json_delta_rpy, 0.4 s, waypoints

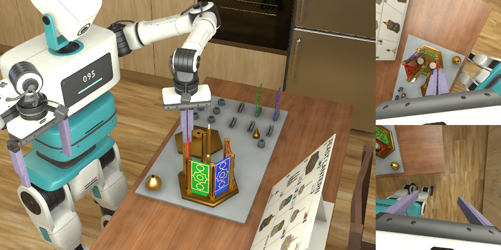R 274 -291 1167, 0 0 -100, 0 -100 0, 128. L 440 81 1089, 0 0 -100, -73 -68 0, 2. Base. Camera 1096 -835 1997, -46 65 -61, 82 57 -1

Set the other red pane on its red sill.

{"right": {"position": {"x": -0.1, "y": -0.3, "z": -0.1}}, "left": {"position": {"x": 0.0, "y": -0.1, "z": -11.6}}, "base": {"forward": 0.2, "left": 0.0, "turn_left": 0.0}}
